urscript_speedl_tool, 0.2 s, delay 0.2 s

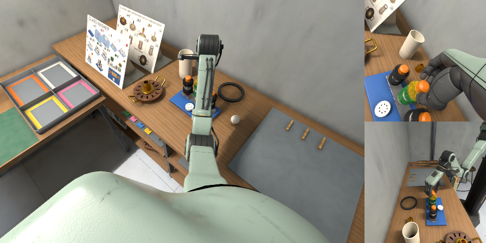R 89 557 648, 1 100 -1, 15 1 99, 35, tips 19 29 149, 31 84 150, 8 83 149, -13 49 75. Base. Camera 767, 0 82 57, 100 0 0

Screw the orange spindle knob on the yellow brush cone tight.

speedl(in_tool([0.001, 0.000, -0.003, -0.01, -0.01, -1.63]), a=5)
rq_move(176)
set_thumb([0.000, 0.000, 0.000])
set_index([0.000, 0.000, 0.000])
set_middle([0.000, 0.000, 0.000])
set_ring([0.000, 0.000, 0.000])
set_base([0.000, 0.000, 0.00])
